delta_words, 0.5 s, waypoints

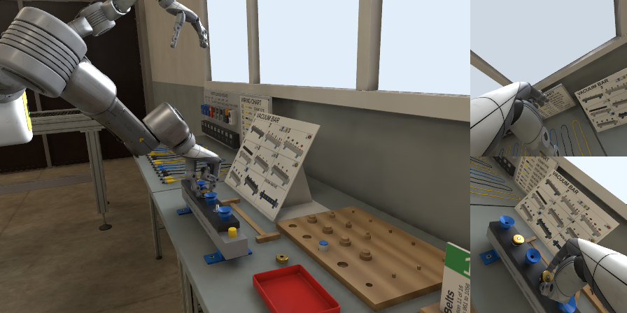R -99 322 915, 0 100 -1, 75 1 66, 9, tips 16 34 134, 16 71 135, 7 48 68, -11 47 60. L -159 -91 1337, 0 100 0, -84 0 -54, 104, tips 9 10 133, 25 -112 135, 6 -113 135, -11 -113 131. Camera 415, -1 24 97, 100 5 0

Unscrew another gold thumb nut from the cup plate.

R right 1 up 1 away 1 tipaway 1 ccw 29 close 9t501528489i504475490m500500500r500500500 L away 1
